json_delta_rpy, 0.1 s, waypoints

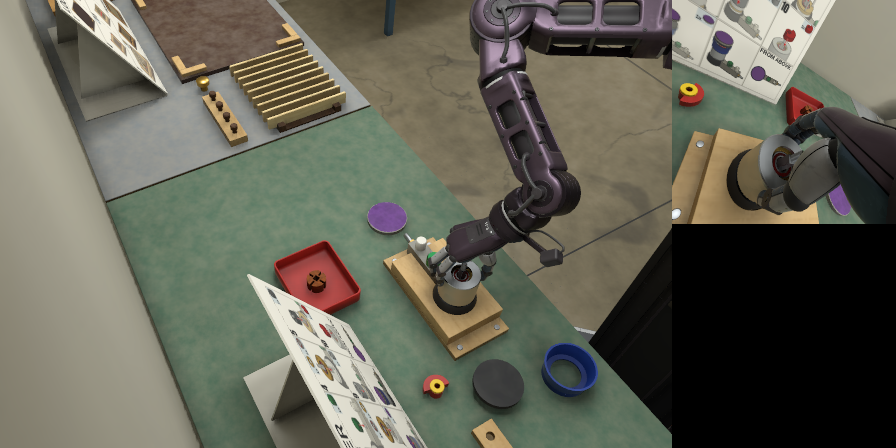R 446 -187 99, -1 2 -100, 89 -45 -2, 55, tips 12 7 105, 19 75 105, 5 75 105, -8 36 48, -18 35 44. Base. Camera 871 156 861, -31 -55 -78, -87 49 0

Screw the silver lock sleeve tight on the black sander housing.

{"arm": {"position": {"x": 0.9, "y": -2.2, "z": 1.6}, "rotation": {"roll": -1.0, "pitch": 0.0, "yaw": -37.1}, "grip": 0.51, "thumb": {"thumb_x": 3.7, "thumb_y": 6.9, "thumb_z": 0.0}, "index": {"index_x": 0.1, "index_y": -5.0, "index_z": 0.0}, "middle": {"middle_x": 0.9, "middle_y": -4.9, "middle_z": 0.0}, "ring": {"ring_x": 0.0, "ring_y": 0.0, "ring_z": -0.6}, "little": {"little_x": 0.3, "little_y": 0.1, "little_z": 0.0}}, "base": {"forward": 0.1, "left": -0.1, "turn_left": 0.0}}
